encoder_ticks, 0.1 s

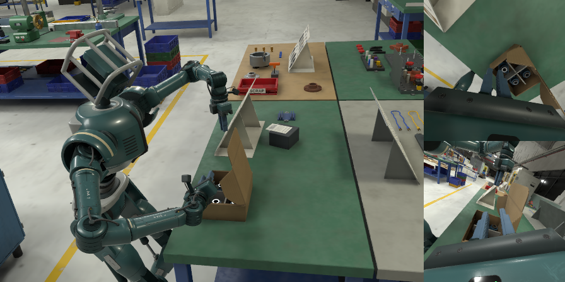R joints 59 63 -74 104 -10 50 44, 424 -107 223, -1 100 0, 81 1 58, 24. L joints 111 53 -94 111 -76 95 -84, 422 217 257, 6 -1 -100, 61 -79 5, 10. Torso joints 372. Base. Camera 765 -1264 986, -23 86 -46, 97 22 -8
2719,2760,1206,3236,1938,2617,2548,24,3314,2650,978,3314,1184,3127,1095,10,372,0,0,2048

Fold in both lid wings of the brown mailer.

2721,2760,1203,3226,1939,2627,2558,24,3319,2649,978,3316,1178,3122,1194,10,372,0,0,2048
